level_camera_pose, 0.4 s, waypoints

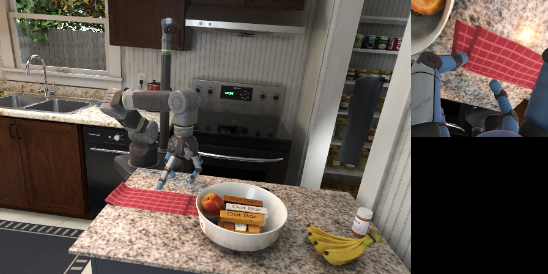R -48 416 796, 1 100 0, -86 1 51, 55, tips 0 -35 147, 115 0 129, 0 35 146, -115 0 129. Camera 1444, 2 32 95, 100 -7 0
R488604449501600500414501551055t500500500i500500500m500500500r500500500

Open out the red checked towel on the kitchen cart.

R484629453500600500401500511055i501500500r499500500
